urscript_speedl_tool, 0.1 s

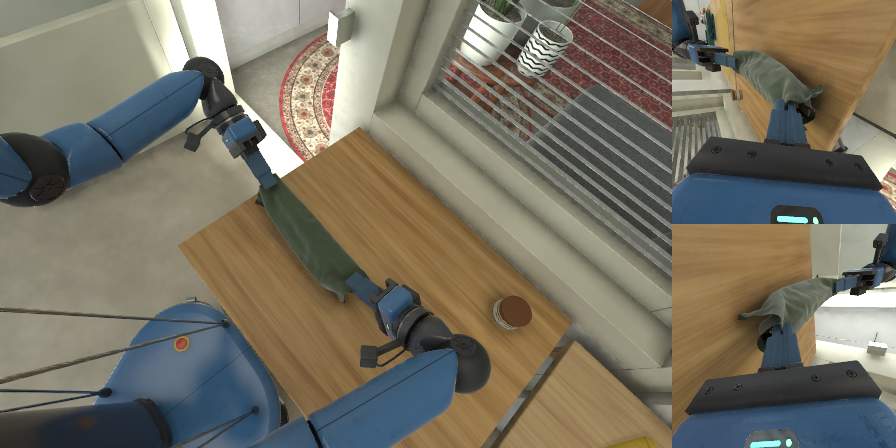R 95 602 172, -55 54 64, -35 -84 41, 2. L -82 597 379, 55 54 -64, -35 84 41, 3. Base. Camera 679, 9 90 43, 100 -9 0

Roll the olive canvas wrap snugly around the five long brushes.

speedl(in_tool([0.038, -0.007, 0.011, 0.00, 0.00, 0.00]), a=5) # right
rq_move(252) # right
speedl(in_tool([0.034, 0.019, -0.001, 0.00, 0.00, 0.00]), a=5) # left
rq_move(240) # left
set_base([0.000, 0.000, 0.00])
